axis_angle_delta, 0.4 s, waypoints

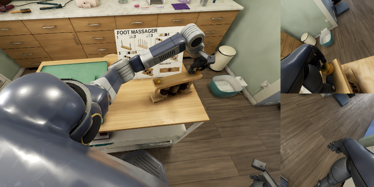R 276 -329 888, -17 12 -98, 80 -56 -21, 96, tips 15 -12 123, 21 106 124, 4 106 125, -13 107 122, -28 104 102. L 617 28 1015, -1 0 -100, -82 58 1, 20, tips 17 -23 107, 17 -71 108, 6 -44 74, -10 -40 66, -22 -39 59. Base. Head 33 56. Camera 93 39 1445, 47 31 -83, 55 -83 0

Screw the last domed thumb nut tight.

right position: 0.0 0.0 0.0; rotation: 0.47 -0.31 0.82 0.6
left position: -0.1 0.0 0.1; rotation: 0.00 -0.01 1.00 41.7; thumb: 0.1 0.0 0.0; index: 0.0 0.1 0.0; middle: 0.0 0.0 0.0; ring: 0.0 0.0 0.0; little: 0.0 0.0 0.0
base: 0.0 0.0 0.0
head: -0.9 -0.1
